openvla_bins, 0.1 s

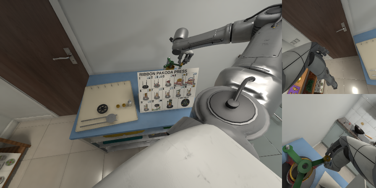R 324 -245 746, -2 63 78, 93 -28 24, 20, tips 15 31 134, 25 67 135, 7 67 134, -11 47 60. L -560 -24 248, 0 64 77, 57 63 -52, 104, tips 9 10 133, 25 -112 135, 7 -113 135, -11 -113 131. Base. Head -35 50. Camera 642, 0 -64 -77

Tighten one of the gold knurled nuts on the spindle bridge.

128 128 128 128 157 163 14 128 128 128 128 128 128 128 128 128 128 128 128 128 128 128 128 128 128 255 128 128 128 128 128 128 128 128 128 128 128 128 128 128 128 128 128
